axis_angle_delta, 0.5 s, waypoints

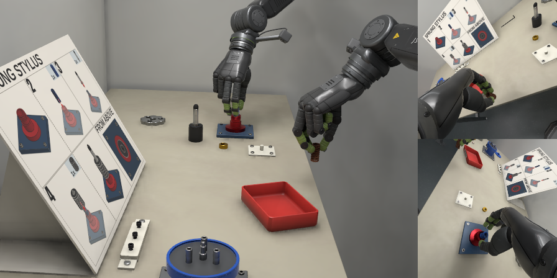R 506 -199 65, -1 -3 -100, 50 87 -3, 35, tips 16 22 124, 23 72 125, 7 72 125, -10 40 66, -21 39 59. L 413 142 91, 0 0 -100, -100 0 0, 8, tips 15 -34 124, 24 -56 126, 7 -58 125, -10 -42 58, -22 -41 53. Base. Camera 729 1066 427, -12 -94 -33, -99 11 3

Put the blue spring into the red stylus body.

right position: 0.8 0.3 5.1; rotation: 0.96 -0.30 -0.01 1.9; gripper: 3.4; thumb: 0.0 0.0 0.0; index: 0.0 0.0 0.0; middle: 0.0 0.0 0.0; ring: 0.0 0.0 0.0; little: 0.0 0.0 0.0
left position: 0.0 -0.1 0.0; gripper: 0.0; thumb: 0.0 -0.6 -0.2; index: -0.1 0.3 -0.1; middle: 0.0 0.3 -0.1; ring: 0.0 0.0 0.0; little: 0.0 0.0 0.0
base: 0.0 0.0 0.0
